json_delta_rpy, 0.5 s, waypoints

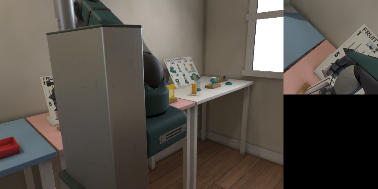R 86 665 130, 0 0 -100, 6 100 0, 34, tips 15 22 125, 21 72 126, 4 72 126. Base. Camera -348 -417 437, 67 70 -24, 71 -70 -4

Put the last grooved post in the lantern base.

{"arm": {"position": {"x": -0.1, "y": 0.1, "z": -1.4}, "rotation": {"roll": 0.0, "pitch": -0.1, "yaw": -0.1}, "grip": 0.23, "thumb": {"thumb_x": 0.0, "thumb_y": 7.0, "thumb_z": 0.0}, "index": {"index_x": 0.0, "index_y": -5.0, "index_z": 0.0}, "middle": {"middle_x": 0.0, "middle_y": -6.0, "middle_z": 0.0}}, "base": {"forward": -0.3, "left": 0.0, "turn_left": 0.0}}
